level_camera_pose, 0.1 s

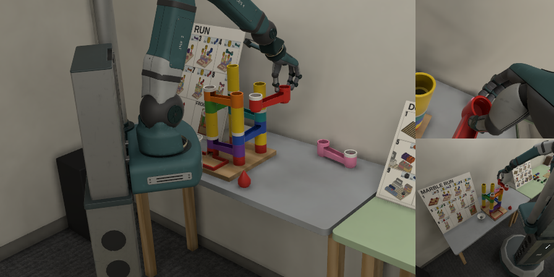R 214 576 1713, -9 99 11, 84 1 54, 35, tips 15 22 124, 21 71 125, 4 72 125. Base. Camera 855, -2 40 92, 100 6 0
R553644678491599511584501554035t500500500i500500500m500500500 B500500500

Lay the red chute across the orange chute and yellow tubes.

R547633683490599508580503560020t501514497i499490498m500496499
